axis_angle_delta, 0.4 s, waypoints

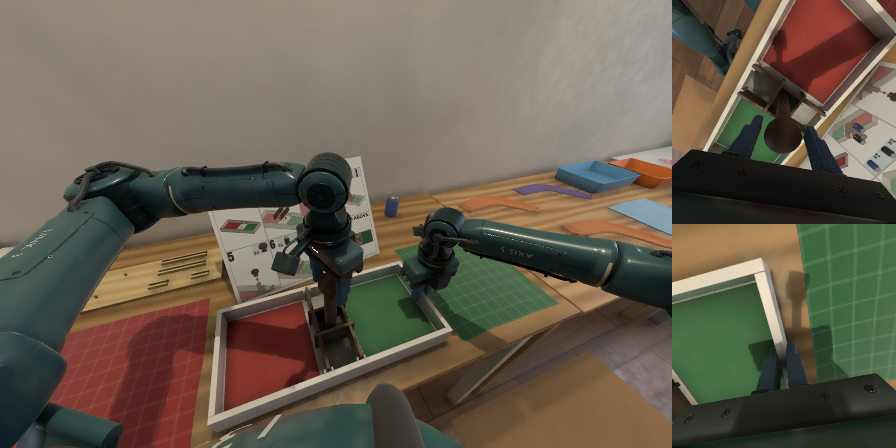R 476 -118 36, 0 0 -100, 50 -87 0, 10. L 362 79 165, 0 0 -100, 62 78 0, 58. Base. Camera 114 17 505, 78 16 -61, 20 -98 0

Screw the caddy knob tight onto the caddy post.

right position: 0.0 0.0 0.0; rotation: -0.89 0.28 0.37 0.1; gripper: 0.0
left position: 0.0 0.0 0.0; rotation: 0.00 0.00 1.00 48.0
